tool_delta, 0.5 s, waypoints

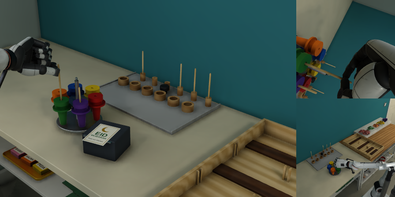R -296 547 1336, 88 34 33, -35 1 94, 0, tips 25 55 155, 26 75 157, 9 62 96, -14 58 85, -30 57 77. Base. Camera 779, 0 44 90, 100 0 0

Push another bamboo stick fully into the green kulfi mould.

R521501507500500500500t501503499i500498499m500500500r500500499l501500500
